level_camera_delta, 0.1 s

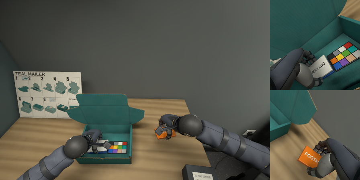R 147 551 339, -1 100 0, -23 0 97, 51, tips 15 12 124, 21 78 125, 3 78 125, -12 77 122, -27 88 110. L -189 619 305, 0 100 0, 0 0 -100, 53, tips 15 -11 124, 21 -79 125, 4 -79 125, -12 -74 122, -28 -74 109. Base. Camera 1521, 0 64 77, 100 0 0

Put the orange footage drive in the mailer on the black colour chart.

R492495482500513499485t501521497i499489499m500494499r500498500l500501500 L500508499500500500485t501478497i500512499m499507499r500501500l500500500 B500500500
